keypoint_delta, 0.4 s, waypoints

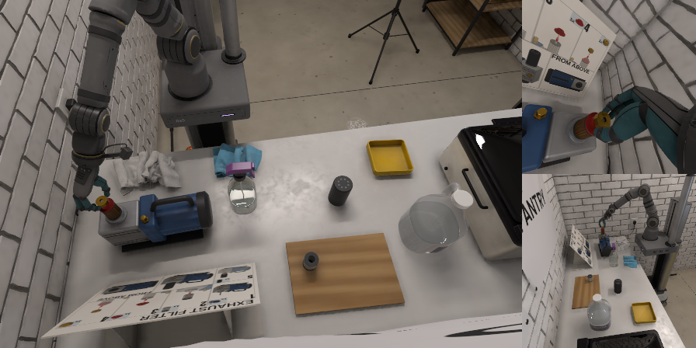R -411 693 338, 0 100 0, -47 0 -88, 26, tips 13 19 105, 18 58 106, 3 58 106. Base. Camera 923, -1 86 51, 100 2 0

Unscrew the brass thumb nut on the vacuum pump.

R500500500496500492504500508t501511497i500491498m500492498 B500500500
